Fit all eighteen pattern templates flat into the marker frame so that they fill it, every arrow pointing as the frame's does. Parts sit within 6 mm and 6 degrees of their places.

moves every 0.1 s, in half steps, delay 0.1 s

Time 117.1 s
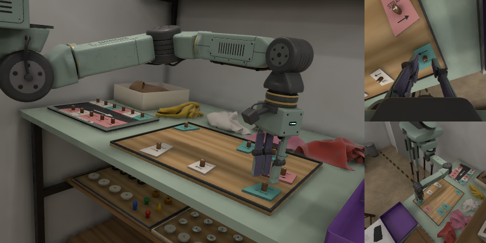C515 R552566403500600500542500409031e488506466

R498522502500500500477
R500516500
R502510498
hold
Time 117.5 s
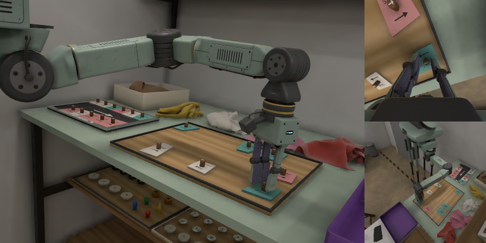C515 R552570403500600500542500409017e489508467

hold
hold
R498494502
R498488502500498500497
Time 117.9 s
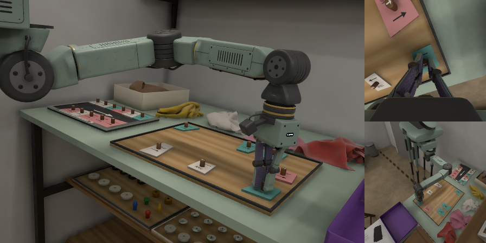C515 R552570403500600500542500409011e488508467

R491478507500494500497
R482468516500490500497
R465460533500480500497
R447458547500468500497
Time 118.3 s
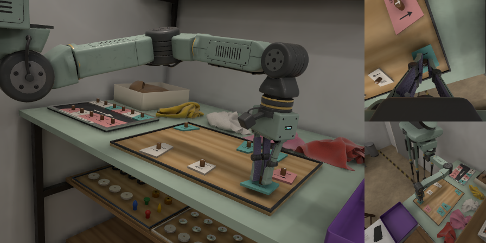C515 R549565405500600500547500412011e485504470

R427468565500458500497
R410478579500450502497e410464577
R401488589500444502497
R399494590500444502497e392494580
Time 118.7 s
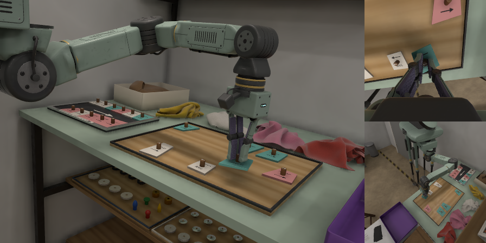C515 R534559419500600500572500431011e467497485

R394498594500442502497e383518581
R396500592500442502497
R394502594500440502497
R397500590500442502500
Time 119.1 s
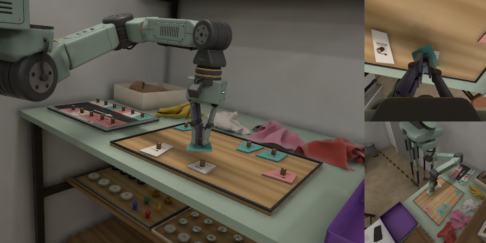C515 R509558441501600500596499471011e441498500

R393500588500442502500
R389500585500442502500
R389502587500440502497
R397502588500442502497
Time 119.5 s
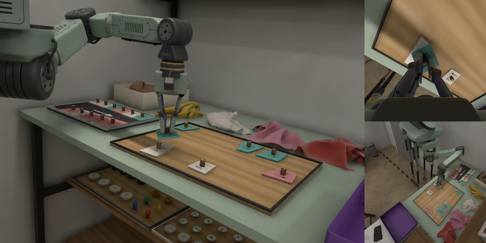C515 R490558456501600500600499507011e408498504

R398502592500442502500
R401500591500442502500
R401498591500442502500
R401498591500442502500
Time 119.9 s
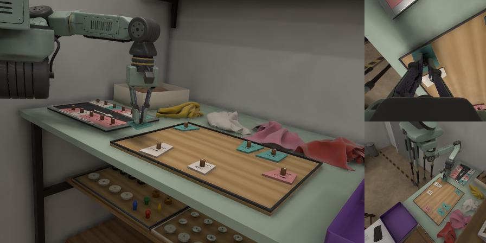C515 R466558477501600500586500552011e377501497

R401500591500442502500
R399504588502442502500
R397502586502442502500
R393498588502442502500
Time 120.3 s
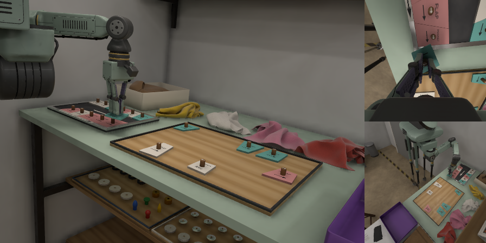C515 R448559493500600500562500579011e356504483

R391498588500442502500e435486427
R393502586500442502500e448480433
R397502588502442500500e461490446
R399502590502442500500e472500461
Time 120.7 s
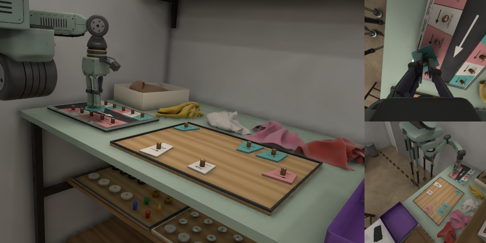C515 R423559513500600499519501598011e344502469

R400502593502442502500
R396502594502442502500
R403506587502448502500
R412514578502452502500
